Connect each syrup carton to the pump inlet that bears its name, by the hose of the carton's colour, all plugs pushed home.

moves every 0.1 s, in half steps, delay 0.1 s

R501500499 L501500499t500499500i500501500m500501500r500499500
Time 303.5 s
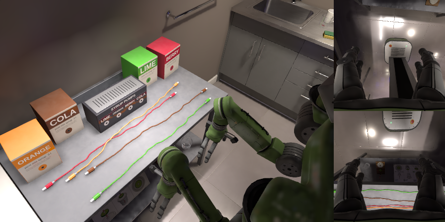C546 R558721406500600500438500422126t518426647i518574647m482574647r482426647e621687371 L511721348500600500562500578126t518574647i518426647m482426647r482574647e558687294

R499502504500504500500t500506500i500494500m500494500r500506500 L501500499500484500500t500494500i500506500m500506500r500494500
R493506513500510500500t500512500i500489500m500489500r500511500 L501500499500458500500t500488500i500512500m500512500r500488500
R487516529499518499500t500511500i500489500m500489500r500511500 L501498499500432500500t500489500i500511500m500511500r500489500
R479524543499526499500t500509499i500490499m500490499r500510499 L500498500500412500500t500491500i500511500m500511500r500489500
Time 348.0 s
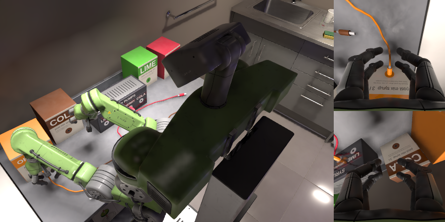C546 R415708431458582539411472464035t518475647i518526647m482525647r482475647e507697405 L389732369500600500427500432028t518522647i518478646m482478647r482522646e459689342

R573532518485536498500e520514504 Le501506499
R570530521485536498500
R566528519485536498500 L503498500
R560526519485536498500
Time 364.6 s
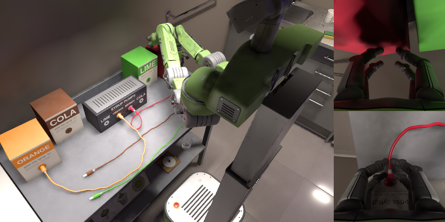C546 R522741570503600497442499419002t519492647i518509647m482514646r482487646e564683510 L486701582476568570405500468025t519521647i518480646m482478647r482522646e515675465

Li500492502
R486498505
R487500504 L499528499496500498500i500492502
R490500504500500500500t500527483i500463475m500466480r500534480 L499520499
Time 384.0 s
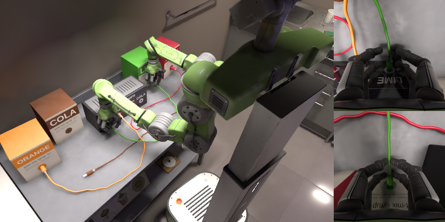C546 R488741534504600496434500424002t519491647i518508647m482514646r482487646e551677495 L437740445501600499428500430028t519522646i518478647m482478647r482522647e504696412

L518454486503504502500
L518446484508510503500
L515440484512516504500
L510434490517520508500
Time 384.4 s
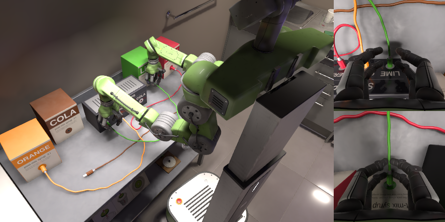C546 R488741534504600496434500425002t519491647i518508647m482514646r482487646e551677495 L440731443499600502426501433028t519522646i518478647m482478646r482522647e507693410

Re499496502 L504432498521524509500e503492490
Re499494502 L502436517519522508500e490496500
L500442538517518508500
L502448565512514507500
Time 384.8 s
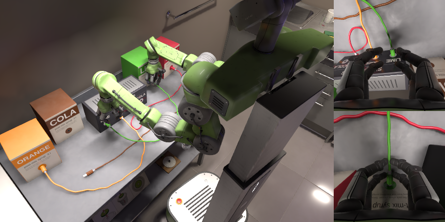C546 R488741534504600496434500424002t519491647i518508647m482514646r482487646e551676495 L440717443494599516416504446028t519522646i518478647m482478646r482522647e508690407

L503456584511510506500
L502458594511506506500
L503458597511506506500
L504458595509506505500e471484546
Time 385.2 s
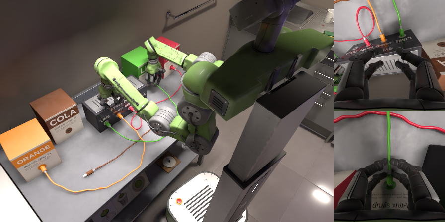C546 R488741534504600496434500425002t519491647i518508647m482514646r482487646e551676495 L440708460491597525412504454028t519522646i518478647m482478646r482522647e503688413

Re498494503 L504460595511506506500e473484547
L505464596511506506500
L509470599511506506500
L512478601513506506500
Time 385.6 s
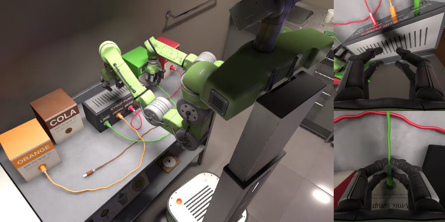C546 R488741534504600496434500425001t519491647i518508647m482514646r482487646e551676495 L440699484490594532409504459028t519522646i518478647m482478646r482522647e496684427

L515486601515508507500
L516492602514508508500
L516494602512508507500
L518494603513508506500
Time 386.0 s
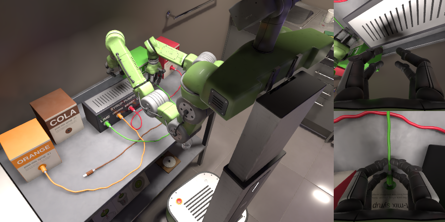C546 R488741534504600496434500425001t519491647i518508647m482514646r482487646e551676495 L443696507488591540406503465028t519522646i518478647m482478646r482522647e494685438

L518494603515508507500
L518496603514508508500
L518496603514508508500
L517496600513506506500
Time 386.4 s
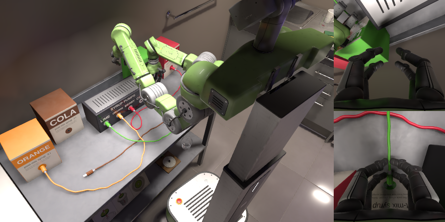C546 R488741534504600496434500425001t519491648i518508647m482514646r482487646e551676495 L446695527487587547404502470028t519522646i518478647m482478646r482522647e493684447

L517496598513506506500
L515504581512506507500
L511514560511504506500
Re496510502 L507526533e503502510
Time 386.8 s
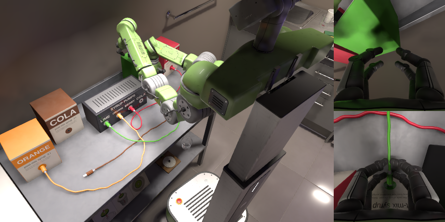C546 R488741534504600496434500424001t519491648i518508647m482514646r482487646e551676495 L449695548486583554403500476028t519522646i518478647m482478646r482522647e494680456

L503534512504502501500
L502538501
L501534498
L501526496
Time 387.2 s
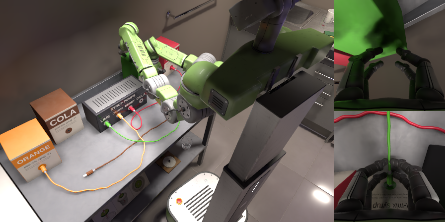C546 R488741534504600496434500424001t519491648i518508647m482514646r482487646e551677495 L449702553487581557403500477028t519522646i518478647m482478646r482522647e495682457

L502530497
L501532498
Lt500500501i500500501
hold
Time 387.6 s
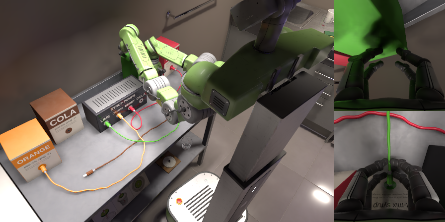C546 R488741533504600496435500424001t519491648i518508647m482514646r482487646e551677495 L450702553486580558403499477027t519522646i518478646m482478646r482522647e496683456

hold
R493500505 Lt500501501
R487500513
R482498516
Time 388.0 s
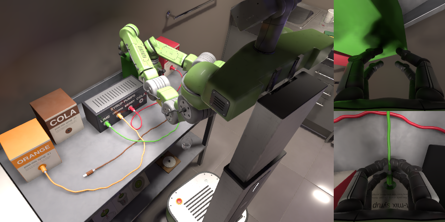C546 R488741534505600496434500424001t519491648i518508647m482514646r482487646e550677495 L450702553486580558403499477027t518522647i518478646m482478646r482522647e496683456

R479498519 L500532497i500500502
R478496521 L498532499497500498500i500499502
R484496518
R485496516 Li500497502
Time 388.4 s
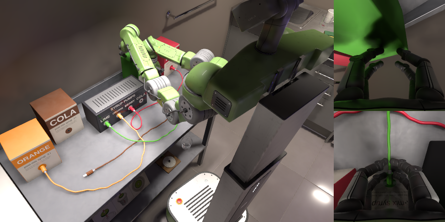C546 R486742535505600495434500425001t519491648i518508647m482514646r482487646e547673498 L450702552485580559403499477026t518523647i518481646m482478646r482522647e496683456

Lt501499499
Lt502498499i500494502
hold
Li500493503
R490498510 L498528499i500492503
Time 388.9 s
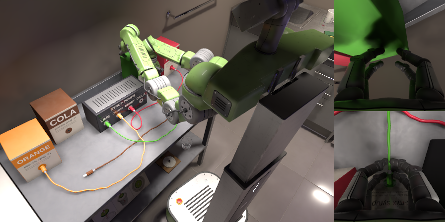C546 R486742536505600495434500425001t519491648i518508647m482514646r482487646e547673498 L450702553485580559403499477025t518523647i518482646m482478646r482522647e496683456

R492498507i500461473m500462476r500537477 L500524497497500498500
R498498503t499521487i500472482m500471484r500528484 L501516498498500499500i500491503
R502498501500500500500t499502496i500494495m500491496r500508496 L503508500t501499500i500490503
R502500501t500489499i500511500m500506500r500493500 L502496497500500500500
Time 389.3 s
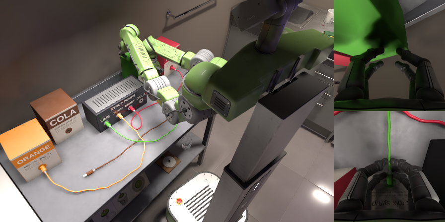C546 R486742536505600496434500425002t519490647i518508646m482514646r482487646e548674497 L450702552485580558403499477024t519521646i518481646m482478646r482522647e496683456

R503500500t500487500i500515501m500508501r500491501 L501482493t500502500i500487502m500497500r500502500
Rt500488500i500516501m500509500r500491501 L497468485500498500500t499504500i500489501r500503500
Rt500495500i500507500m500505500r500495500 L495460471500494500500i500499499m500497500
Rt499500500i500501500m500501500r500499500 L503470454498488496500i500505498
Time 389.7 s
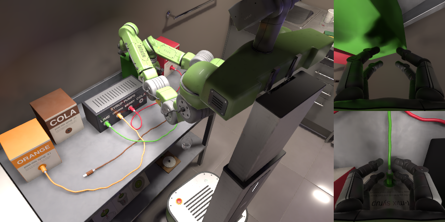C546 R485742536504600496434500425027t519478646i518521647m482521647r482479646e548675497 L449698551485580558403499477038t519523646i518469649m482476647r482523647e495682456

R505496497498500499500t500501500 L514486444498482493500
R505488497 L523498439496476492500i500504499
R508480493 L531506435494470488500
R517470491500502500500e509510495 L536510432494470488500e513510487
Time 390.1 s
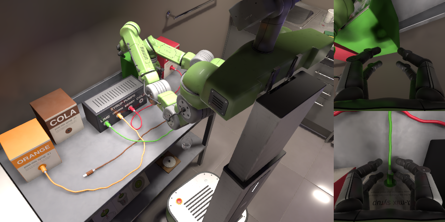C546 R486740536505600495434500425028t519478646i518522647m482522647r482478646e549674497 L452695538481581555408504462035t518525646i518474647m482475647r482525647e499688449

R530464488500504500500t500497500i500503500m500503500r500497500 L536512432494470488500
R551470494500512500500 L536512432494470488500
R570480502501520498500 L536510432493470489500
R588490511501528498500 L535510433492470488500
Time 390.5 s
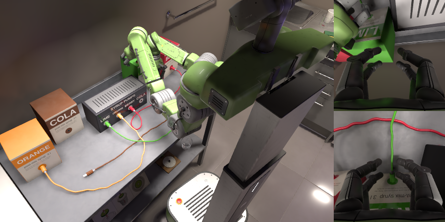C546 R492734534504600496431500427032t519476646i518524647m482524647r482476646e554677495 L458697525477584548417510444034t518525646i518475647m482475647r482525647e504692444

R596496520501534498500 L534512435493470487500
R603500525501538498500 L534514435494468488500
R601500527501538498500 L532518436493468489500
R601500524500538497500 L532522441492470488500
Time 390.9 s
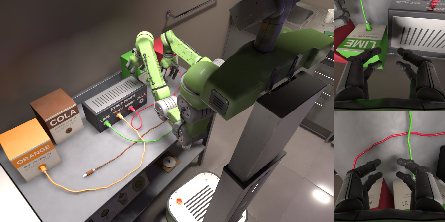C546 R511733538503600496416500446034t519475646i518525647m482525647r482475646e568684492 L465699511475588540433514427034t518525646i518475647m482475647r482525647e510696436

R601500524500536497500 L531526448493470487500e523504467
R601502524502536497500 L531532451494470488500
R601504524502538497500 L530534452494470488500
R602506522501538498500 L530534452494470488500
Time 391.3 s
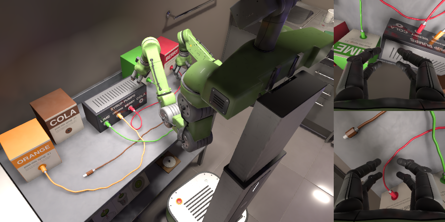C546 R533733543502600497405501470034t519475646i518525647m482525647r482475646e582688489 L471705499474592531452516414034t518525646i518475647m482475647r482525647e515698428

R602504522501538498500 L530534452494470488500
R604504524501538498500 L530534452493470489500
R602504522501536498500 L527532453493470489500
R603506521502536497500 L526534454494470488500
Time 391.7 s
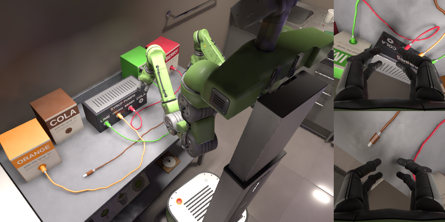C546 R557734549501600497400501501034t519475646i518525647m482525647r482475646e595692486 L478713487476595521477515404034t518525646i518475647m482475647r482525647e521701419

R602506520502538497500 L525534456494470488500
R601506521501538498500 L522536459494470488500
R601506521501536498500 L517536462494470488500
R602506522502536497500e528502500 L513538464496470489500
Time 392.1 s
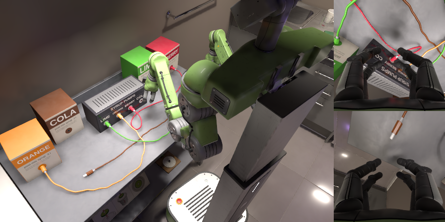C546 R576735553501600498403501525034t519475646i518525647m482525647r482475646e601694484 L483720479480597514498513401034t518525646i518475647m482475647r482525647e524702413

R601508521502536497500 L513538464496470489500
R599508523502536497500 L516538464494470488500
R599508523503536500500 L516536464494470488500
R599508523503536500500 L513538464496470489500
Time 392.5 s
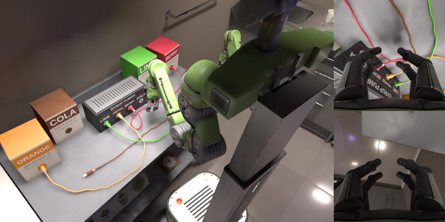C546 R598737558501600499414501550034t519475646i518525647m482525647r482475646e607695485 L486728472486599507521509403034t518525646i518475647m482475647r482525647e527703408

R598508521502536497500 L513538464496472489500
R593508520502536497500 L512536466496472489500
R588508518504532498500 L512534469496474489500
R567504512504524498500 L509524476496480492500
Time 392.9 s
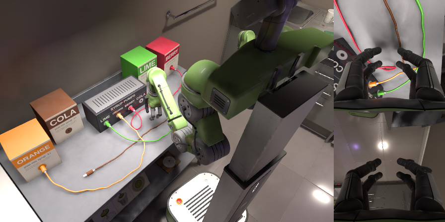C546 R619739563501600500431501572034t519475646i518525647m482525647r482475646e612697489 L489736464494600501542504409034t518525646i518475647m482475647r482525647e529705403

R542502508501516498500 L506516482498488496500
R520500503501508498500 L503508490498494499500
hold
hold
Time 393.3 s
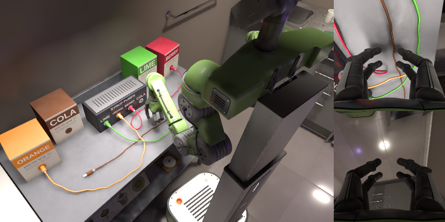C546 R630740566501600501441500580034t519475646i518525647m482525647r482475646e616698492 L491740461498600499552500415034t518525646i518475647m482475647r482525647e530706401

hold
hold
hold
R498498496 L498500496
R498496496
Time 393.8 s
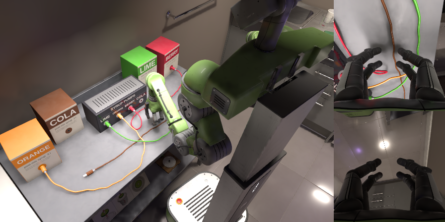C546 R630740566502600501441500580034t519475646i518525647m482525647r482475646e616698492 L491740461498600499552500415034t518525646i518475647m482475647r482525647e530706401

hold
hold
hold
B500503501
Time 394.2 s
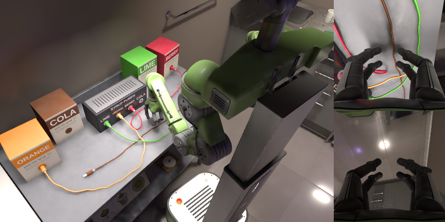C546 R629740566502600501441500580034t519475646i518525647m482525647r482475646e616698491 L490741461498600499552500415034t518525646i518475647m482475647r482525647e530706401

B500511503
B499523507
R493494492 B499534510
B499544513
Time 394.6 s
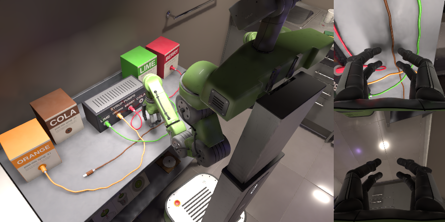C546 R623741563501600501439500580034t519475646i518525647m482525647r482475646e611698488 L486740456497600498553500415034t518525646i518475647m482475647r482525647e526706397

B498553516
B498559518
B498562519
B498564519
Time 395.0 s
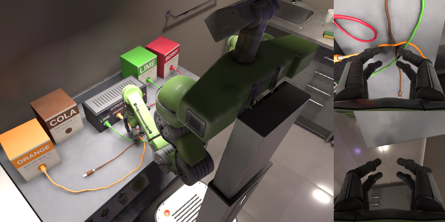C546 R597740548502600502436500577034t519475646i518525647m482525647r482475646e591698475 L464741435498600499557500418034t518525646i518475647m482475647r482525647e511706380

B497563519
B497560518
B498555516
B499547514
